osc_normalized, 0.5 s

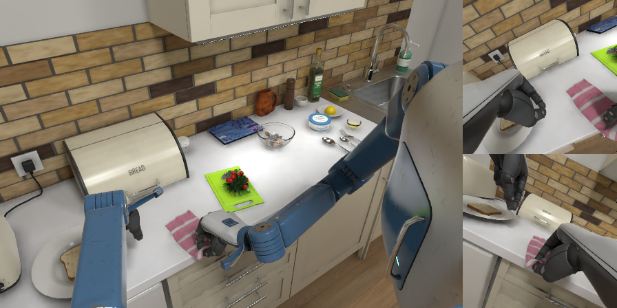R 597 -218 925, 42 -9 -90, 67 -64 37, 0, tips 22 55 175, 24 77 177, 10 63 93, -14 60 83, -31 58 76. L 773 -164 1020, -16 -16 -97, -72 69 0, 0, tips 20 -57 175, 25 -75 178, 9 -62 97, -14 -59 86, -30 -57 78. Camera 370 439 1765, 16 -80 -58, -98 -19 -2

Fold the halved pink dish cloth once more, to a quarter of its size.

[0.007, -0.007, 0.048, 0.015, 0.016, 0.000, 1.00, 0.001, 0.045, -0.017, 0.002, -0.035, -0.018, 0.001, 0.006, -0.025, -0.001, 0.004, -0.017, -0.008, 0.006, -0.010, 0.000, 0.000, 0.000, 0.000, 0.000, 0.000, 1.00, 0.000, 0.000, 0.000, 0.000, 0.000, 0.000, 0.000, 0.000, 0.000, 0.000, 0.000, 0.000, 0.000, 0.000, 0.000]
